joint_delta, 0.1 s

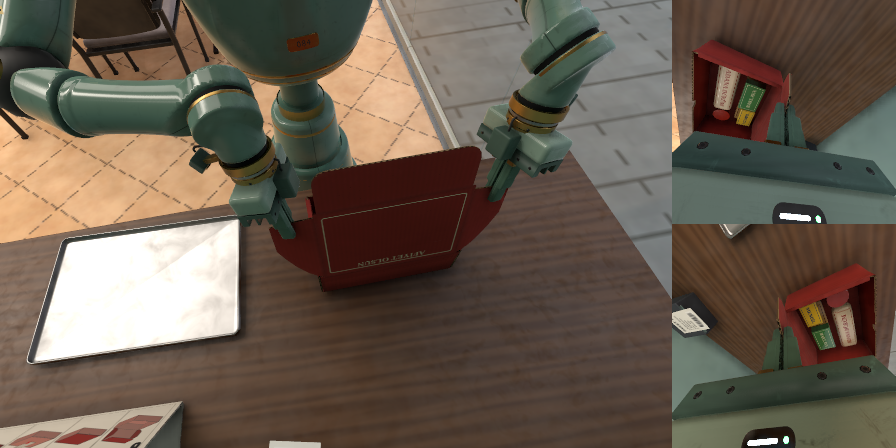R joints 52 33 -65 102 80 -100 23, 469 -123 1017, 24 13 -96, -90 39 -17, 2. L joints 43 32 -42 91 84 -105 -14, 513 203 1017, 20 -20 -96, 98 13 17, 2. Torso joints 487. Base. Camera 750 -112 1482, -49 11 -86, 31 95 -5

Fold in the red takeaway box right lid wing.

R493499498513483493581502 L486506504521486509570502 B500500500
